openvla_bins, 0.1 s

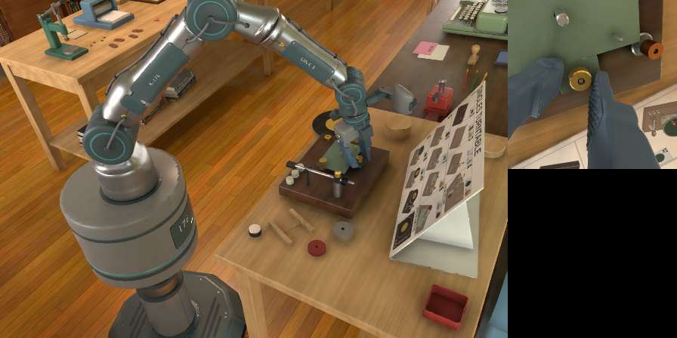R 309 -37 1260, 31 66 69, 84 -53 13, 29. Base. Camera 876, -10 -77 -63

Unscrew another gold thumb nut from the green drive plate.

128 129 126 131 155 149 83 128 128 128
